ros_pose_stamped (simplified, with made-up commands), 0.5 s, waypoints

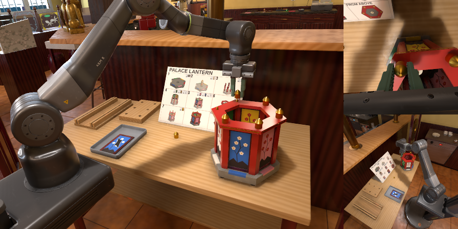R 638 -354 256, 0 0 -100, 10 -99 0, 23. Base. Camera -222 -630 610, 74 51 -44, 54 -84 -7
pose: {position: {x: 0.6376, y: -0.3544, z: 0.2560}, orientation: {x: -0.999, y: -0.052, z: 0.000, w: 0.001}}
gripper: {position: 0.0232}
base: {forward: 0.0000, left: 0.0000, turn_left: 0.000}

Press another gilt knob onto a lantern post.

pose: {position: {x: 0.6373, y: -0.3538, z: 0.2419}, orientation: {x: -0.999, y: -0.052, z: -0.001, w: 0.000}}
gripper: {position: 0.0000}
base: {forward: 0.0000, left: 0.0001, turn_left: 0.000}
